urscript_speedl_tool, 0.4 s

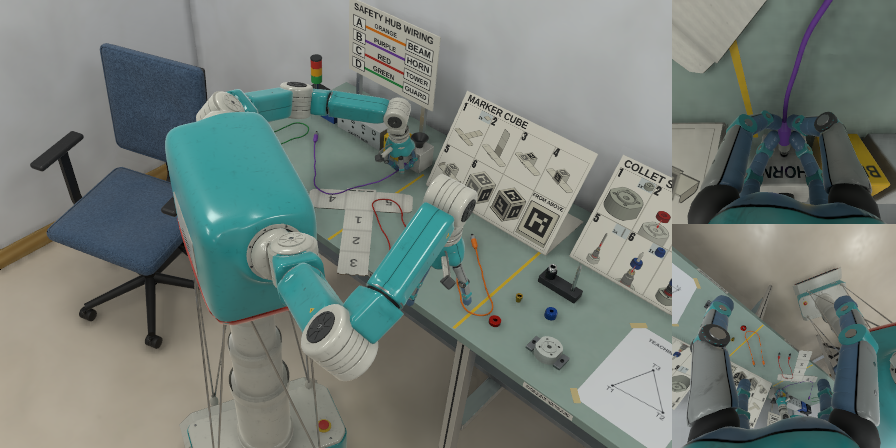R 184 989 927, 0 99 14, -72 -10 69, 126, tips 0 -73 123, 72 0 123, 0 72 123, -72 0 123. L 196 1368 1733, 12 98 13, -99 12 1, 14, tips 0 13 121, 12 0 121, 0 -15 122, -16 0 122. Base. Camera 1403, 0 68 73, 100 0 0

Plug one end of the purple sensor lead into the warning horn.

speedl(in_tool([0.000, -0.001, -0.001, 0.00, 0.00, 0.00]), a=5) # right
rq_move(0) # right
set_thumb([0.000, 0.000, 0.000]) # right
set_index([0.000, 0.000, 0.000]) # right
set_middle([0.000, 0.000, 0.000]) # right
set_ring([0.000, 0.000, 0.000]) # right
speedl(in_tool([-0.011, -0.010, -0.001, 0.00, 0.00, 0.00]), a=5) # left
rq_move(254) # left
set_thumb([0.000, -0.004, -0.002]) # left
set_index([-0.007, 0.000, -0.005]) # left
set_middle([0.000, 0.007, -0.005]) # left
set_ring([0.007, 0.000, -0.004]) # left
set_base([0.000, 0.000, 0.000])
